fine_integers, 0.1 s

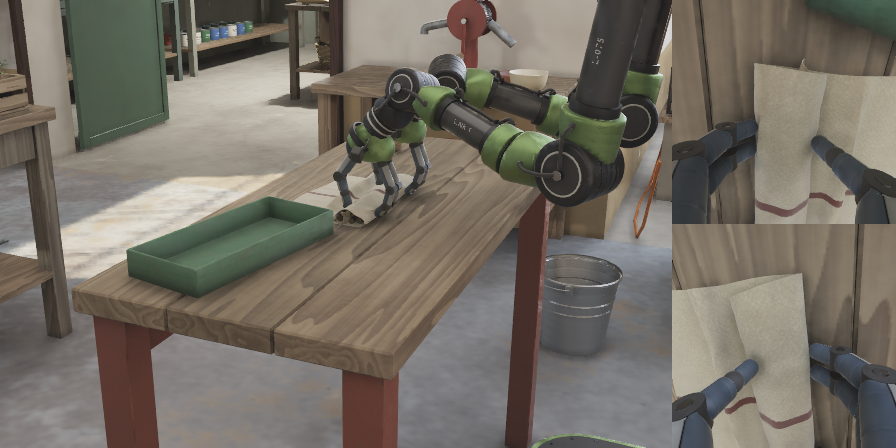R 531 -71 26, 13 0 -99, -99 0 -13, 49, tips 0 -34 146, 12 32 147, -12 33 147. L 532 78 23, 9 0 -100, 100 0 9, 51, tips 0 35 146, 12 -33 147, -12 -34 147. Base. Camera -87 1468 511, 41 -85 -33, -90 -44 -1
53089,-7121,2616,-21554,21556,-1382,4921,0,-3377,14571,1152,3240,14694,-1152,3268,14694,53192,7819,2280,21790,21782,1006,5146,0,3507,14602,1151,-3334,14670,-1151,-3364,14661,0,0,0

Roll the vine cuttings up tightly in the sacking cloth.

53246,-7117,2145,-21806,21797,-967,4617,0,-3085,14520,1151,2988,14644,-1151,3018,14644,53059,7808,2169,21798,21791,1000,4566,0,3155,14551,1151,-3034,14670,-1152,-3064,14661,-2,9,1
